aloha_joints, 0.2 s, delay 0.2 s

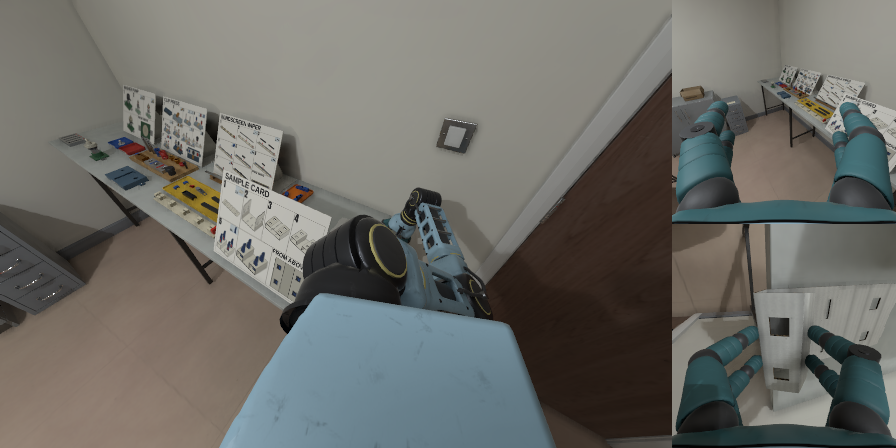R joints -47 11 87 89 -116 84 119, -27 -644 38, 31 -12 -94, 88 -33 33, 48, tips 19 -33 130, 19 32 131, -19 32 131, -19 -32 131. L joints 35 82 -9 134 -73 27 -96, 453 140 517, 62 -78 -7, -78 -62 -6, 112, tips 19 66 131, 19 -66 131, -19 -66 131, -19 66 131. Torso joints 756. Base. Head -80 44. Camera 65 -81 641, 13 -71 -70, -98 -18 0
[0.616, 1.434, -0.160, 2.342, -1.279, 0.478, -1.671, 1.00, 0.019, 0.066, 0.131, 0.019, -0.066, 0.131, -0.019, -0.066, 0.131, -0.019, 0.066, 0.131, -0.818, 0.184, 1.517, 1.553, -2.024, 1.474, 2.085, 0.43, 0.019, -0.033, 0.130, 0.019, 0.032, 0.131, -0.019, 0.032, 0.131, -0.019, -0.032, 0.131, 0.756, 0.000, 0.000, 0.000, -1.394, 0.769]

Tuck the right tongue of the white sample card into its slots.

[0.616, 1.434, -0.160, 2.342, -1.280, 0.479, -1.670, 1.00, 0.019, 0.066, 0.131, 0.019, -0.066, 0.131, -0.019, -0.066, 0.131, -0.019, 0.066, 0.131, -0.852, 0.287, 1.407, 1.566, -2.157, 1.542, 2.252, 0.23, 0.019, -0.027, 0.130, 0.019, 0.025, 0.130, -0.019, 0.025, 0.129, -0.019, -0.025, 0.130, 0.756, 0.000, 0.000, 0.000, -1.393, 0.769]
